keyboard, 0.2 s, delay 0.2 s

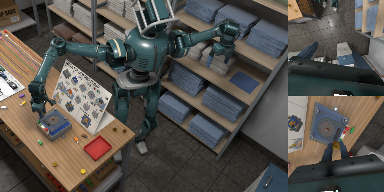R -428 1181 916, 0 100 0, -8 0 -100, 24. L 498 816 1064, 0 100 0, 91 0 41, 110. Base. Camera 2206, 9 72 69, 99 -12 0

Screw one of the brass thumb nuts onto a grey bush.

R> a5 f7 w4 q1 x10
